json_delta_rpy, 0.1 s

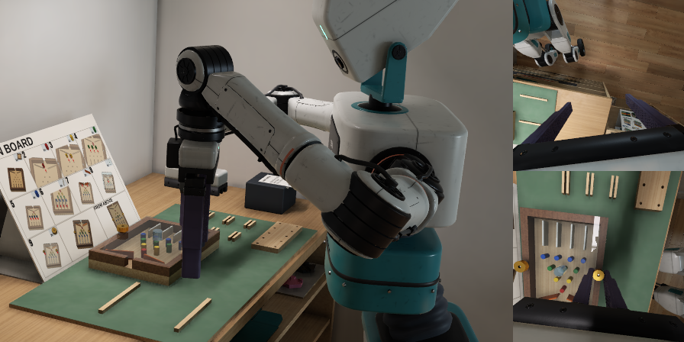R 408 -257 69, 0 0 -100, -92 38 0, 24. L 359 361 289, 0 0 -100, 0 100 0, 128. Base. Camera 280 1494 733, 0 -96 -27, -100 -2 7

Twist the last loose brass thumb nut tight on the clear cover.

{"right": {"grip": 0.31}}
